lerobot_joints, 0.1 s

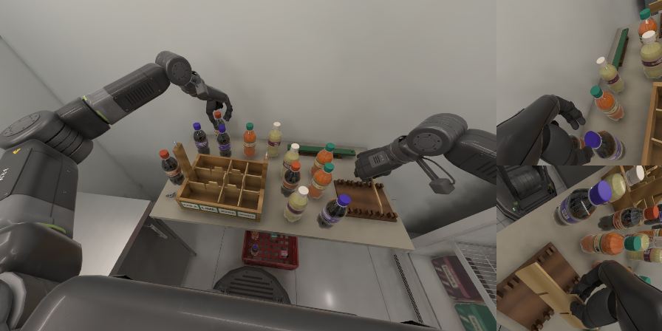R joints 90 70 -92 112 84 -71 -58, 432 -347 1047, 34 -48 -81, 1 86 -51, 0, tips 15 38 124, 23 52 125, 6 52 125, -10 40 59, -21 40 54. L joints 85 43 -75 83 87 -64 -4, 576 175 1121, 1 0 -100, -73 68 -1, 34, tips 15 -22 124, 23 -71 125, 7 -71 125, -10 -40 66, -21 -39 60. Torso joints 395. Head 7 50. Camera 68 8 1483, 64 8 -77, 12 -99 0
{"right_j1.pos": 89.9, "right_j2.pos": 70.2, "right_j3.pos": -92.3, "right_j4.pos": 111.8, "right_j5.pos": 83.9, "right_j6.pos": -70.9, "right_j7.pos": -58.2, "right_grip.pos": 0, "right_thumb_x.pos": 15.0, "right_thumb_y.pos": 38.3, "right_thumb_z.pos": 123.6, "right_index_x.pos": 23.3, "right_index_y.pos": 52.5, "right_index_z.pos": 125.4, "right_middle_x.pos": 5.7, "right_middle_y.pos": 52.3, "right_middle_z.pos": 124.8, "right_ring_x.pos": -9.8, "right_ring_y.pos": 40.2, "right_ring_z.pos": 59.5, "right_little_x.pos": -21.3, "right_little_y.pos": 39.9, "right_little_z.pos": 54.0, "left_j1.pos": 85.1, "left_j2.pos": 42.6, "left_j3.pos": -75.0, "left_j4.pos": 82.7, "left_j5.pos": 87.2, "left_j6.pos": -63.8, "left_j7.pos": -4.3, "left_grip.pos": 35, "left_thumb_x.pos": 14.8, "left_thumb_y.pos": -22.1, "left_thumb_z.pos": 124.4, "left_index_x.pos": 23.3, "left_index_y.pos": -71.0, "left_index_z.pos": 125.4, "left_middle_x.pos": 6.8, "left_middle_y.pos": -71.1, "left_middle_z.pos": 125.2, "left_ring_x.pos": -9.9, "left_ring_y.pos": -40.3, "left_ring_z.pos": 66.0, "left_little_x.pos": -21.4, "left_little_y.pos": -39.0, "left_little_z.pos": 59.7, "t1.pos": 395.5, "pan.pos": 7.1, "tilt.pos": 50.0}

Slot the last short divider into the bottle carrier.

{"right_j1.pos": 93.5, "right_j2.pos": 66.2, "right_j3.pos": -89.4, "right_j4.pos": 115.9, "right_j5.pos": 85.5, "right_j6.pos": -76.9, "right_j7.pos": -50.3, "right_grip.pos": 0, "right_thumb_x.pos": 16.3, "right_thumb_y.pos": 51.9, "right_thumb_z.pos": 118.7, "right_index_x.pos": 21.8, "right_index_y.pos": 46.3, "right_index_z.pos": 122.9, "right_middle_x.pos": 5.4, "right_middle_y.pos": 45.9, "right_middle_z.pos": 121.7, "right_ring_x.pos": -9.8, "right_ring_y.pos": 41.3, "right_ring_z.pos": 56.7, "right_little_x.pos": -21.3, "right_little_y.pos": 40.8, "right_little_z.pos": 52.3, "left_j1.pos": 85.1, "left_j2.pos": 42.6, "left_j3.pos": -75.0, "left_j4.pos": 82.6, "left_j5.pos": 87.2, "left_j6.pos": -63.7, "left_j7.pos": -4.4, "left_grip.pos": 36, "left_thumb_x.pos": 14.7, "left_thumb_y.pos": -21.7, "left_thumb_z.pos": 124.8, "left_index_x.pos": 23.3, "left_index_y.pos": -71.2, "left_index_z.pos": 125.4, "left_middle_x.pos": 6.8, "left_middle_y.pos": -71.3, "left_middle_z.pos": 125.3, "left_ring_x.pos": -9.9, "left_ring_y.pos": -40.6, "left_ring_z.pos": 65.9, "left_little_x.pos": -21.1, "left_little_y.pos": -39.0, "left_little_z.pos": 59.8, "t1.pos": 395.5, "pan.pos": 7.1, "tilt.pos": 50.0}
